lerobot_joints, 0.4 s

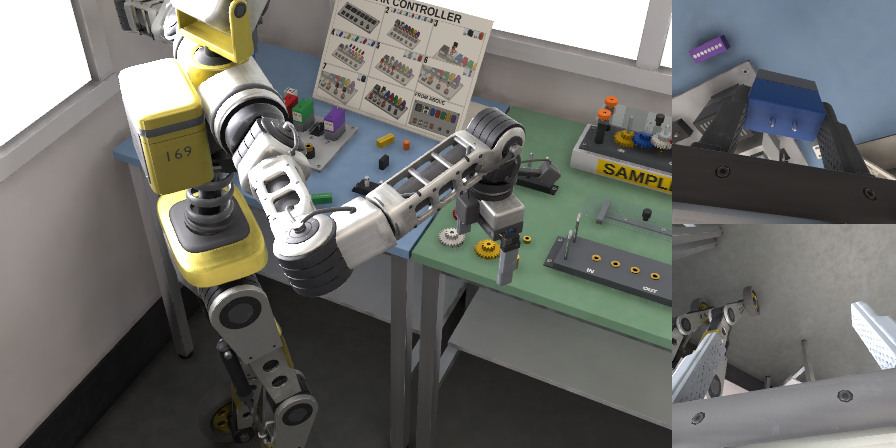R joints 50 104 -33 110 105 -104 12, 290 -475 352, 0 0 -100, 0 -100 0, 110. L joints -46 67 46 83 74 -85 67, 242 636 119, 1 1 -100, 100 1 1, 55. Torso joints 482. Base. Camera -230 -1254 1232, 26 70 -67, 92 -38 -4
{"right_j1.pos": 50.3, "right_j2.pos": 104.0, "right_j3.pos": -33.3, "right_j4.pos": 109.6, "right_j5.pos": 104.7, "right_j6.pos": -103.5, "right_j7.pos": 11.9, "right_grip.pos": 100, "left_j1.pos": -46.3, "left_j2.pos": 67.1, "left_j3.pos": 46.0, "left_j4.pos": 82.6, "left_j5.pos": 74.5, "left_j6.pos": -85.0, "left_j7.pos": 66.9, "left_grip.pos": 50, "t1.pos": 482.4, "forward.pos": 0.0, "left.pos": 0.0, "turn_left.pos": 0.0}

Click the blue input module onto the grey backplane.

{"right_j1.pos": 50.3, "right_j2.pos": 104.0, "right_j3.pos": -33.3, "right_j4.pos": 109.6, "right_j5.pos": 104.7, "right_j6.pos": -103.5, "right_j7.pos": 11.8, "right_grip.pos": 100, "left_j1.pos": -47.5, "left_j2.pos": 62.7, "left_j3.pos": 50.1, "left_j4.pos": 106.4, "left_j5.pos": 72.4, "left_j6.pos": -94.1, "left_j7.pos": 108.8, "left_grip.pos": 41, "t1.pos": 482.4, "forward.pos": 0.1, "left.pos": 0.1, "turn_left.pos": 0.0}
